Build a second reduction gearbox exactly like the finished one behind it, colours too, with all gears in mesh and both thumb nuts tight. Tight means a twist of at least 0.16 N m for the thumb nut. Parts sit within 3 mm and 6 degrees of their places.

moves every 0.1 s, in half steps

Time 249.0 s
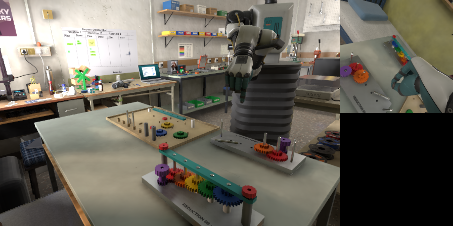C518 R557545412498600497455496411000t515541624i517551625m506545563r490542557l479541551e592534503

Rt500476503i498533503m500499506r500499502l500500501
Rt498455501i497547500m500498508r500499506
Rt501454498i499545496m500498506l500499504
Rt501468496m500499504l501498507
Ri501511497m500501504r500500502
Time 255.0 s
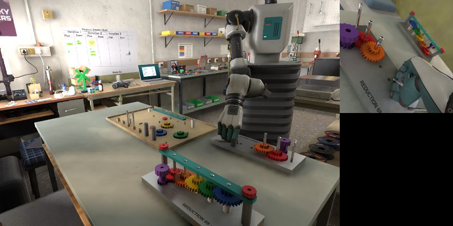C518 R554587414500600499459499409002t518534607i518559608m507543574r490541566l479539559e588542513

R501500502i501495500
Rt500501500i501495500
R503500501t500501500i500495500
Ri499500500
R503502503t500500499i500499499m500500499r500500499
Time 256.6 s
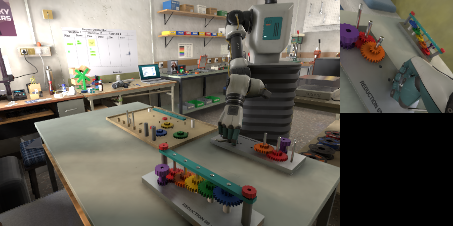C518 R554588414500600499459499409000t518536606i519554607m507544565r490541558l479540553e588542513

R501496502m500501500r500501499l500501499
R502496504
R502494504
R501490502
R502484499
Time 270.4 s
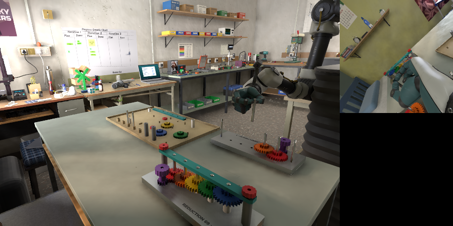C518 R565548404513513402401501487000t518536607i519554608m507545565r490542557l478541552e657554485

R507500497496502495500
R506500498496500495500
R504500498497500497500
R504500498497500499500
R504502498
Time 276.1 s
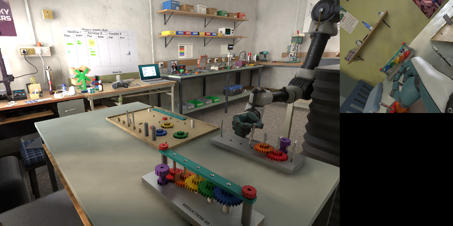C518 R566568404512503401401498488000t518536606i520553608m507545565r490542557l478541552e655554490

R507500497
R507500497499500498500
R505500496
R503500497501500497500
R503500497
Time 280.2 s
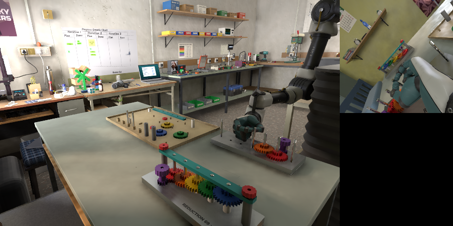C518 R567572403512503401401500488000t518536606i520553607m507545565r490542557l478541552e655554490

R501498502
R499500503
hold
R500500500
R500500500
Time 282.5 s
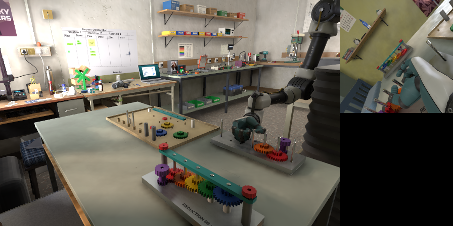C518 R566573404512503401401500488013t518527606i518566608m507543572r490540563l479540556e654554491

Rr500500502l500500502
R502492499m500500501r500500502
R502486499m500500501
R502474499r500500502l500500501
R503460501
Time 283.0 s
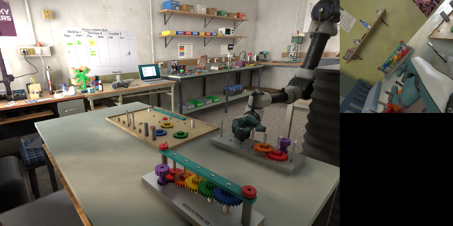C518 R566571404512503401401500488013t518527606i518566608m506543574r490540565l479540558e655554491

R503448501l500499501
R503442501
R500440500
R499440503
R499444503
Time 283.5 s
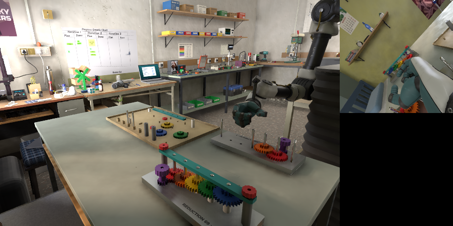C518 R566557405512503401401500488013t518527606i518566608m506543574r490540566l478539559e658554490

R501450502
R501460502
R502470499
R500482500
R499488503501500502500
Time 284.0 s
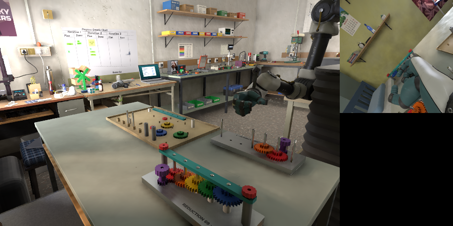C518 R566549406512503401401500488013t518527606i518566608m506543574r490540566l478539559e658554489

R498492505503498503500
R498494505505498502500
R499494507505500502500
R498494510506500504500
R498494512507498506500
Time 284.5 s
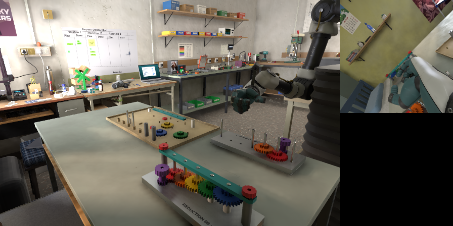C518 R565548408512508401401498487013t518527606i518566608m506543574r490540566l478539559e657554492

R496494512509498505500
R495494515509498505500
R494492518511498506500
R493490520514498507500
R490490524515498509500
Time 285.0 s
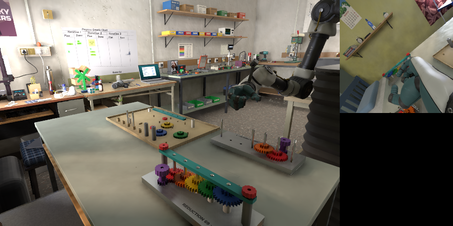C518 R563547412514517402401494485013t518527606i518566608m506543574r490540566l478539559e654553496

R488490529516498508500
R487486531519498509500
R486484534522498511500
R486488538524498510500
R485490543524498510500
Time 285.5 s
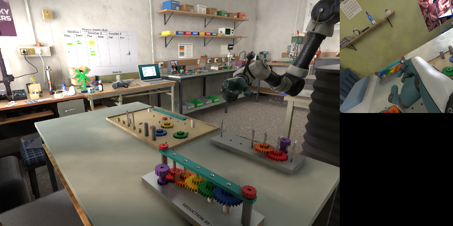C518 R559545421513535407402489482013t518527606i518566608m506543574r490540566l478539559e648551505

R486492549526498511500
R485492552528500510500
R483492554530502509500
R482494555532504509500
R480496556534504508500
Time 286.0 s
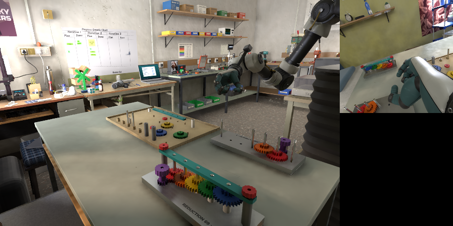C518 R554545436509558419403486479013t518527606i518566608m506543574r490540566l478539559e642545518

R478496557533506506500
R477498559535506505500
R477504564534508503500
R479508569534510503500
R481512575533512502500
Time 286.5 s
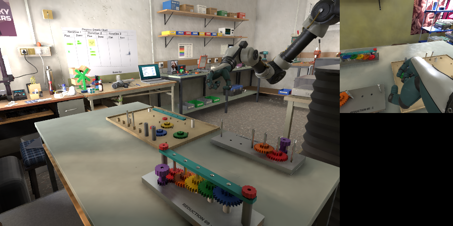C518 R548547453502579439402488481013t518527606i518566608m506543574r490540566l478539559e636538528

R481510575532514500500
R481510575532516498500
R481512570529516497500
R483514570527516497500
R488516565526518496500
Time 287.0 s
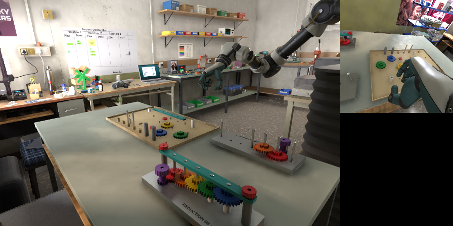C518 R543551474497593462401493492013t518527606i518566608m506543574r490540566l478539559e634531537

R493516561524518496500
R491514558522518495500
R491514558520518496500
R494514554518516497500
R496514549517516495500
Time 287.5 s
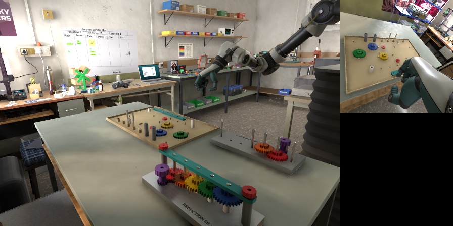C518 R541556490496598480400497507013t518527606i518566608m506543574r490540566l478539559e634528540

R497510545516516496500
R497508540514514497500
R499508539512512497500
R499508535510512498500
R500506530509512496500
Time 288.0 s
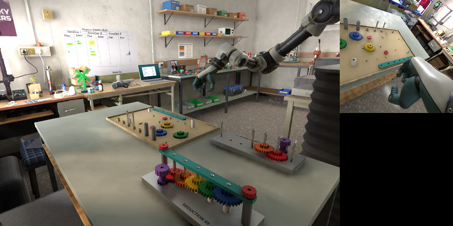C518 R540559501498600492402499519013t518527606i518566608m506543574r490540566l478539559e634527541

R500506526509510496500
R498504522507508497500
R501504517506508500500
R500502515504506500500
R502502514504506498500
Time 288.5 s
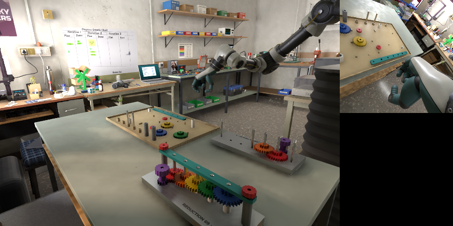C518 R540561507499600498404500527013t518527606i518566608m506543574r490540566l478539559e634527541

R501502513504504498500
R502502510504504498500
R503502507502504499500
R502500506
hold
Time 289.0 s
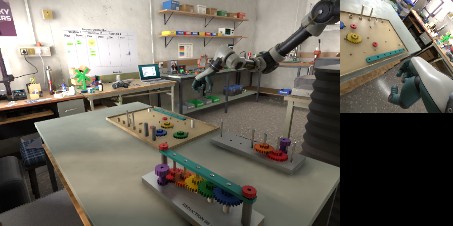C518 R540562511500600499405500530013t518527606i518566608m506543574r490540566l478539559e634527541

R502496499502500499500
R501496497
hold
hold
B500498501
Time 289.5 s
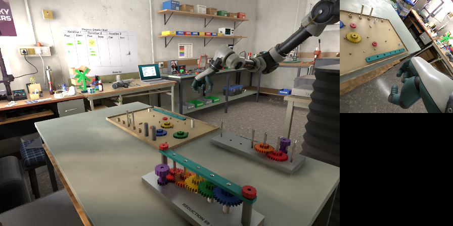C518 R540562511501600500405500530013t518527606i518566608m506543574r490540566l478539559e634527541

B499495503
B498491506
B497486508
B496482510
B495479513
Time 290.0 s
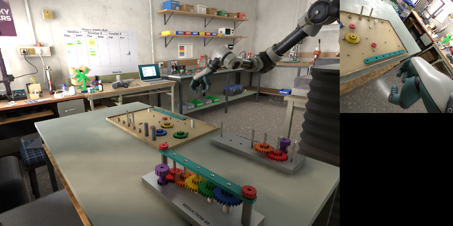C518 R537562512501600500404500528013t518527606i518566608m506543574r490540566l478539559e630527545

B495475515
B494472517
B494469519
B493466521
B493463522
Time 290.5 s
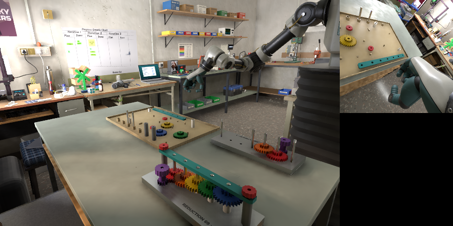C518 R528562517500600500402500521013t518527606i518566608m506543574r490540566l478539559e619527556

B492462523
B492459525
B492457526
B491456527
B491455528
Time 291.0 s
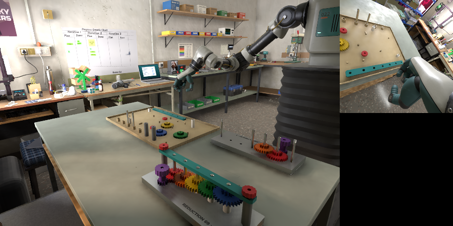C518 R515562522501600500401500512013t518527606i518566608m506543574r490540566l478539559e602527569

B491454528
B491453528
B491452529
B491453529
B491453528
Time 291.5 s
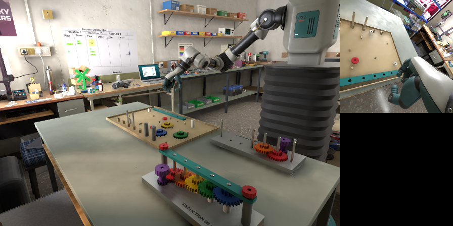C518 R500562527500600500400500502013t518527606i518566608m506543574r490540566l478539559e582527582

B491455527
B491456527
B492459525
B492460524
B492462523
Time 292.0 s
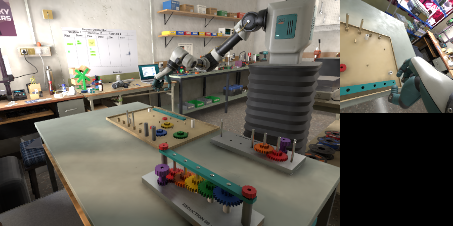C518 R486562530500600500400500492013t518527606i518566608m506543574r490540566l478539559e562527593

B493464522
B493467520
B494471518
B495474516
B495477514
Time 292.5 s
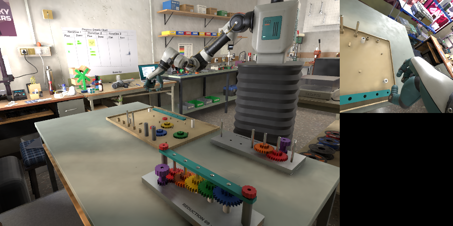C518 R475562531500600500401500485013t518527606i518566608m506543574r490540566l478539559e547527599

B496481512
B497484510
B498488507
B498492504
B499497502
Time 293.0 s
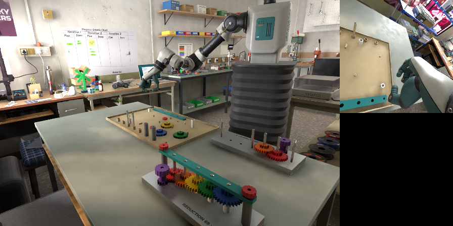C518 R470562531500600500402501482013t518527606i518566608m506543574r490540566l478539559e539527602

hold
hold
hold
hold
R500498500
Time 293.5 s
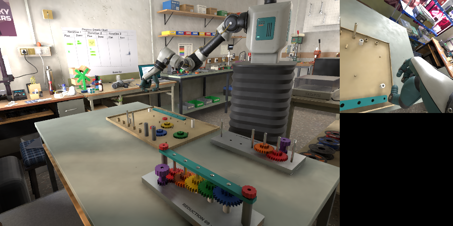C518 R470562531500600500402500481013t518527606i518566608m506543574r490540566l478539559e539527602

Rt500499503i499503504m500500502
Rt500492512i498512513m500502516
Rt500478518i500525517m499520539
Rt500469514i505530512m499544546
Rt500471506i505523504m501553533
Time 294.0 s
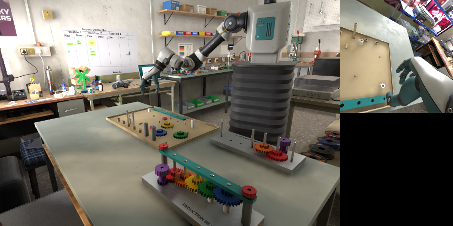C518 R470562531500600500402500481055t518507624i517592625m505561613r490540566l478539559e539527602

Rt498483500i505511500m501540512
Rt497491498i504506498m501524501
Ri503503499
hold
Rm500502500
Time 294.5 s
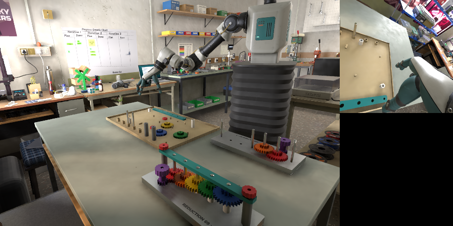C518 R470562531500600500402500481096t515487623i524604625m506606625r490540566l478539559e539527602

hold
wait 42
R502502499t500507501i500497500m500496500
R501508497t500518501i500488500m500487500
R499516498t500517501
R497522499t500514500i500493499m500488500
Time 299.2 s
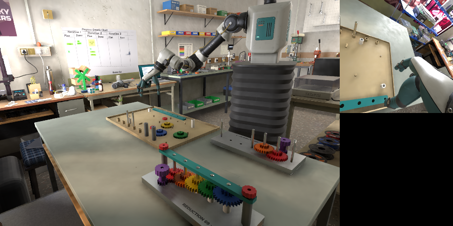C518 R470564531500600500402500481077t515502624i524593626m506595625r490540566l478539559e540529601

R497532499t500514500i500491499m500488500
R497540499t500514500i500488500m500488500
R496546500t500514500i500488500m500488500
R496546500i500488500m500488500
R498548501t500501500i500489500m500489500
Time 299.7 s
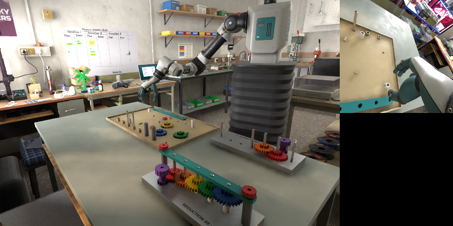C518 R469575531501600500402501481041t515521624i524578625m506578625r490540566l478539559e545534597

R501544502t500501500i500495500m500495500
R501536502t500498500i500500499m501500500
R502530499t500505500i500499500m500499500r500500498l501501499
R502520499t500502500m500498500r500499500l501500500
R503512501t500502500r500500499
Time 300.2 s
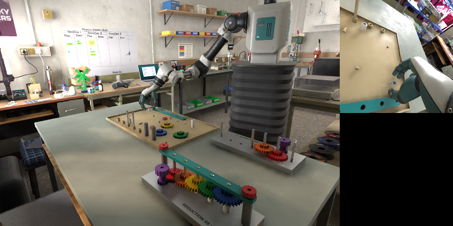C518 R468585531501600500402501481033t515523624i524572625m506571625r490540565l479539559e549538594

R503502501t500499500i500501500m501500500r500500501l500500501
Rt500499500i500499500m500499500
hold
Ri500499500
Rt500501500
Rm500501500
hold
Rt500504500i500495500m500495500
Rt500504500m500495500
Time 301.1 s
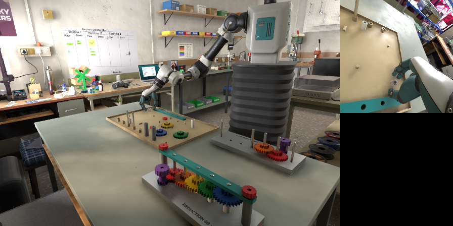C518 R468585531500600500402500481030t515524624i524570625m506570625r490540566l479539560e549538594

Rt500504500i500495500m500495500
Rt500504500i500495500m500495500
Rt500504500i500495500m500495500
Rt500504500i500495500m500495500
R502498499t500504500i500495500m500495500
